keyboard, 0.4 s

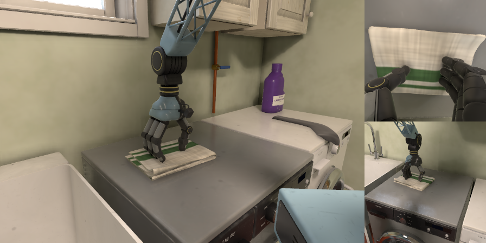R -41 289 678, -1 100 -1, -79 -1 -61, 75, tips 0 -50 176, 30 48 178, 0 48 178, -30 48 178. Camera 326, 0 28 96, 100 0 0

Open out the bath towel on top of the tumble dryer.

> a10 s5 q3 thumb 0 -2 0
